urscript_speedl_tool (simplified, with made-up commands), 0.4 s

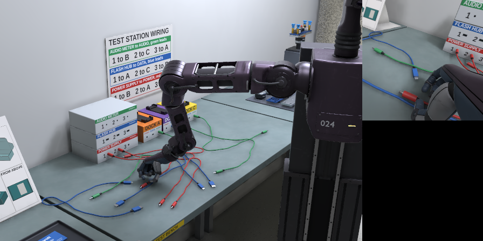R -113 781 1396, -26 89 -38, -82 0 57, 8, tips 15 25 91, 15 54 92, 6 36 62, -8 33 55, -18 33 50. Base. Camera 1642, 0 37 93, 100 -1 0

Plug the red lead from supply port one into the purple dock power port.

speedl(in_tool([-0.010, 0.001, 0.030, 0.00, 0.00, 0.00]), a=5)
rq_move(230)
set_thumb([0.000, 0.000, 0.000])
set_index([0.000, 0.000, 0.000])
set_middle([0.000, 0.000, 0.000])
set_ring([0.000, 0.000, 0.000])
set_little([0.000, 0.000, 0.000])
set_base([0.000, 0.000, 0.000])
